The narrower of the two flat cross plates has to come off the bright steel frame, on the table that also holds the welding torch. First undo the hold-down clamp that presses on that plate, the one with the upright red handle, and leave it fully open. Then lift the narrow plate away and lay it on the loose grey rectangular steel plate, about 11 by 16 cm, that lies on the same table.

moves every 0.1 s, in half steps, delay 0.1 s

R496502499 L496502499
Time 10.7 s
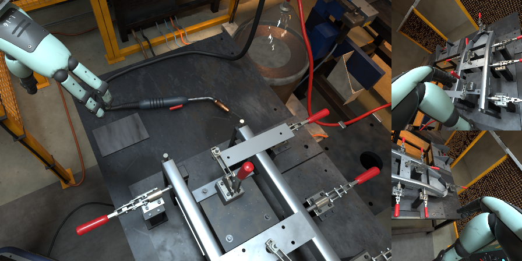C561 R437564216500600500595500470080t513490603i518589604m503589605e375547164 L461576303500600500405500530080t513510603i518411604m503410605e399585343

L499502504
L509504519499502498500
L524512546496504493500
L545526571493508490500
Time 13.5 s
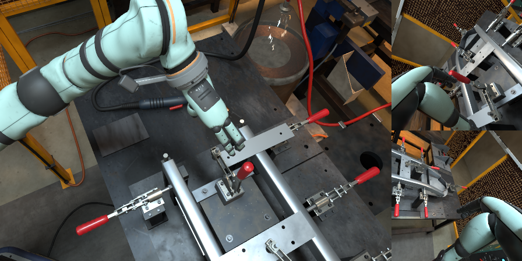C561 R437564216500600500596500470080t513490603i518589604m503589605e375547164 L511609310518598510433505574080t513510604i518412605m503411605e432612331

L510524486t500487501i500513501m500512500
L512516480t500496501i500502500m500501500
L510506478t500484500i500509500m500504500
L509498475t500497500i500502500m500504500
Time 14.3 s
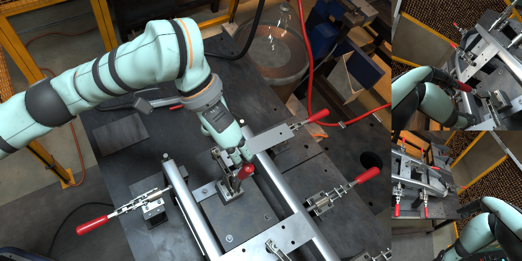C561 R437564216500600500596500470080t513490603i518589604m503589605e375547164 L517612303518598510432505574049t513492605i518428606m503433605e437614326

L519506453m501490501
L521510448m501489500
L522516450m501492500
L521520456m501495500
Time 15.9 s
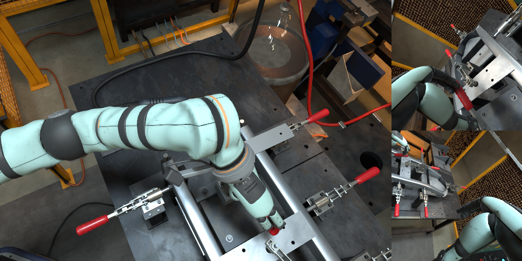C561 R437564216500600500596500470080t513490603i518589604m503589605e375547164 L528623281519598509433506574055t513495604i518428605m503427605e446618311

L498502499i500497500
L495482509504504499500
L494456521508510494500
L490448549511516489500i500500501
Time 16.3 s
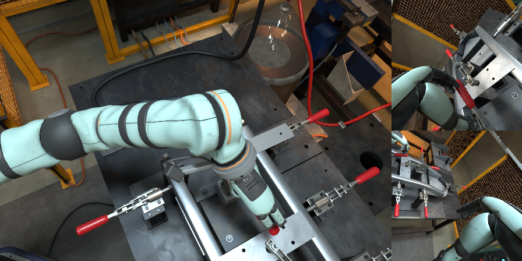C561 R437564216500600500596500470080t513490603i518589604m503589605e375547164 L529620282520597511435505576056t513495604i518425605m503427605e446617311

L490458580514520487500i500501500
L492474597514522485500
L497492601516522486500
L501524594513518489500
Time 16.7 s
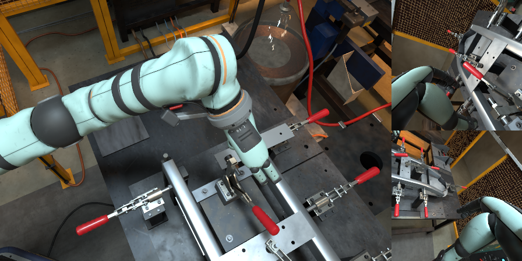C561 R437564216500600500596500470080t513490603i518589604m503589605e375547164 L528612304533593517450502586056t513495604i518426605m503427605e443610315

L505556578511512491500
L510576555508506494500
L511580528
L509572513
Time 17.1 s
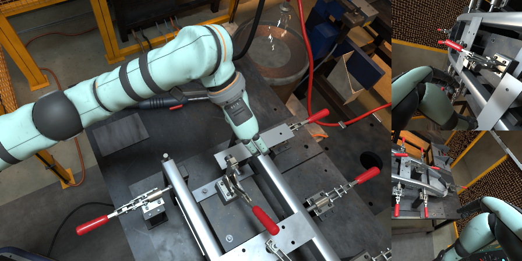C561 R437564216500600500596500470080t513490603i518589604m503589605e375547164 L531625316538590519455500589056t513495604i518426605m503427605e441615319

L506556508500500500500
L501534504
hold
hold
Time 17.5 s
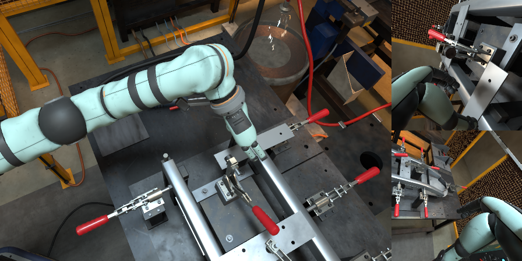C561 R437564216500600500596500470080t513490603i518589604m503589605e375547164 L533635318538590519455500590056t513495604i518426605m503427605e441620320

hold
hold
hold
hold
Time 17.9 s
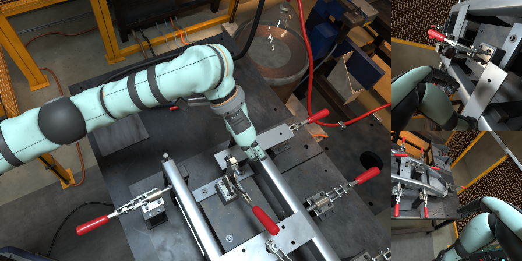C561 R437564216500600500596500470080t513490603i518589604m503589605e375547164 L533635318538590519455500589056t513495604i518426605m503427605e441620320

Lt500503501i499497501m500507498
Lt500508501i498491501m500522489
Lt500512499i496487499m501534469
Lt500512498i496489498m502528463
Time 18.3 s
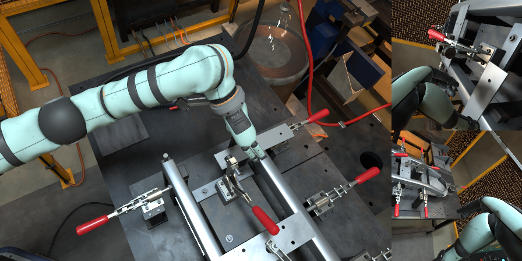C561 R437564216500600500596500470080t513490603i518589604m503589605e375547164 L533635318538590519455500589056t513502605i516417606m504449593e441620320

Lm501514473
hold
Lm500501494
hold
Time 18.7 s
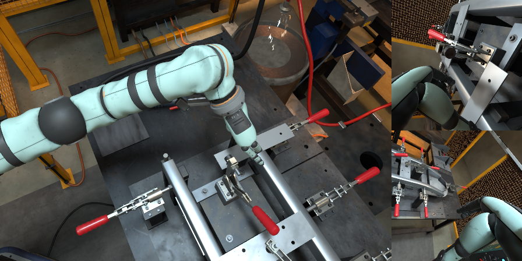C561 R437564216500600500596500470080t513490603i518589604m503589605e375547164 L533635318538590519455500589060t513510603i513411604m505463566e441620320

hold
hold
hold
hold
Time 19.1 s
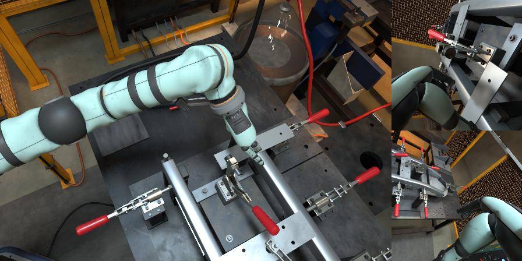C561 R437564216500600500596500470080t513490603i518589604m503589605e375547164 L533635318538590519455500589060t513510603i513411604m505464563e441620320

hold
hold
hold
hold
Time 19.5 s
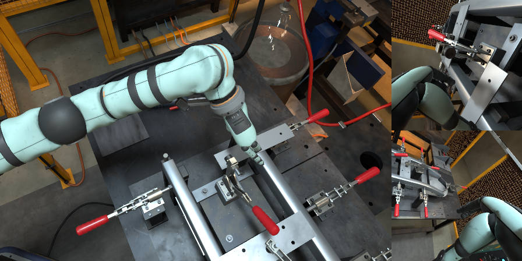C561 R437564216500600500596500470080t513490603i518589604m503589605e375547164 L533635318538590519455500589060t513510603i513411604m505464563e441620320

hold
hold
hold
hold
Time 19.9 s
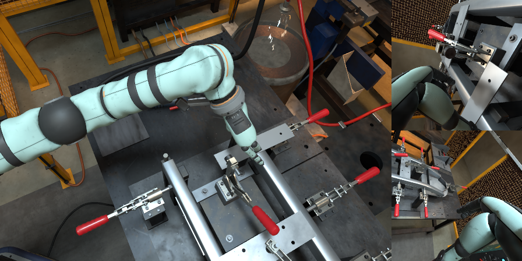C561 R437564216500600500596500470080t513490603i518589604m503589605e375547164 L533635318538590519455500589060t513510603i513411604m505464563e441620320

hold
hold
hold
hold
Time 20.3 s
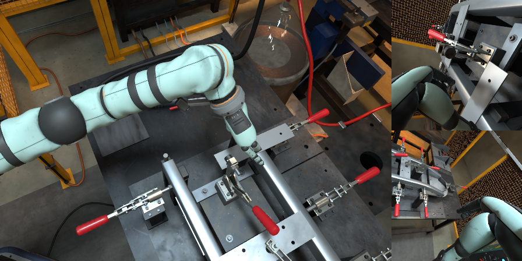C561 R437564216500600500596500470080t513490603i518589604m503589605e375547164 L533635318538590519455500589060t513510603i513411604m505464563e441620320

hold
hold
hold
hold
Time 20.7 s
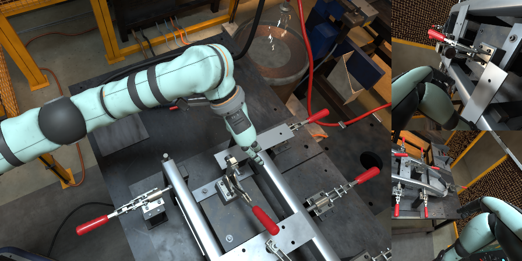C561 R437564216500600500596500470080t513490603i518589604m503589605e375547164 L533635318538590519455500589060t513510603i513411604m505464563e441620320

hold
hold
hold
hold
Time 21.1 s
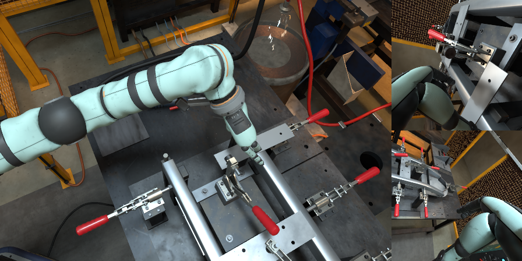C561 R437564216500600500596500470080t513490603i518589604m503589605e375547164 L533635318538590519455500589060t513510603i513411604m505464563e441620320

hold
hold
hold
hold
